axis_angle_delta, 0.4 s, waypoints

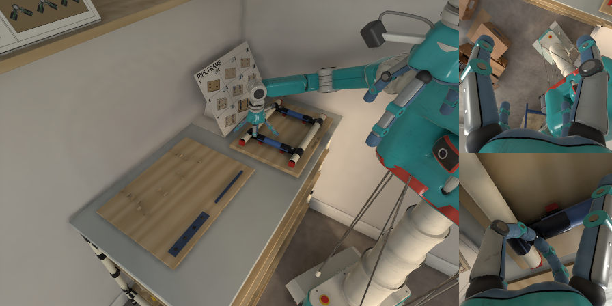R 253 -626 849, -4 6 -100, 63 78 2, 3, tips 0 -9 112, 91 0 113, 0 7 110, -92 0 112. L 417 -18 1390, 0 0 -100, 0 -100 0, 126, tips 0 73 123, 73 0 123, 0 -73 123, -73 0 123. Base. Camera 770 129 1616, -33 -64 -70, -89 45 0

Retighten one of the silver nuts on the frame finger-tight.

right position: 0.0 0.1 -0.2; rotation: -0.03 0.06 -1.00 42.4; gripper: 0.0; thumb: 0.0 1.8 -1.6; index: -0.8 0.0 0.5; middle: 0.0 -2.2 -2.1; ring: 0.7 0.0 0.5
left position: 0.0 0.0 0.0; rotation: -0.51 -0.86 -0.04 0.2
base: 0.0 0.0 0.0
